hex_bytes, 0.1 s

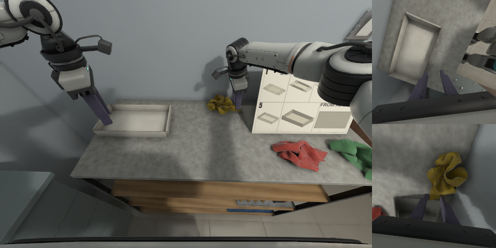R 252 408 498, 29 95 8, 1 -8 100, 40. L -261 296 294, 0 100 0, 48 0 -88, 40. Base. Head 0 49. Camera 1355, 0 75 66, 100 0 0

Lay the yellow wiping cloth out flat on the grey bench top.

802806809800800800B0B800800800800800800B0C800800800800800
